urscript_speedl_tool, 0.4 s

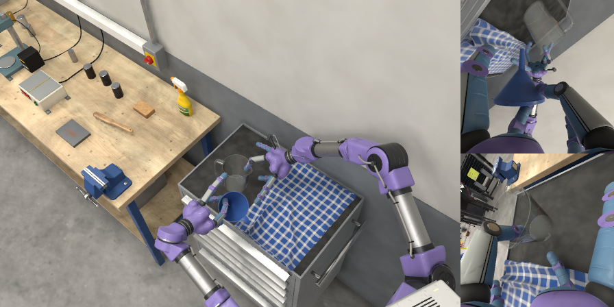R -11 1543 1019, -78 63 4, 62 78 -4, 70, tips 0 -45 179, 146 0 157, 0 45 179, -147 0 157. L -135 1398 807, 62 33 71, -77 9 63, 0, tips 0 8 178, 115 0 177, 0 -8 178, -116 0 176. Camera 1640, -6 81 59, 100 7 0

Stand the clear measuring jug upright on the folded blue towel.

speedl(in_tool([0.001, 0.015, -0.030, -0.19, -0.01, -0.01]), a=5) # right
rq_move(164) # right
set_thumb([0.000, 0.000, 0.000]) # right
set_index([0.000, 0.000, 0.000]) # right
set_middle([0.000, 0.000, 0.000]) # right
set_ring([0.000, 0.000, 0.000]) # right
speedl(in_tool([0.000, 0.000, 0.000, 0.00, 0.00, 0.00]), a=5) # left
rq_move(255) # left
set_thumb([0.000, 0.000, 0.000]) # left
set_index([0.000, 0.000, 0.000]) # left
set_middle([0.000, 0.000, 0.000]) # left
set_ring([0.000, 0.000, 0.000]) # left
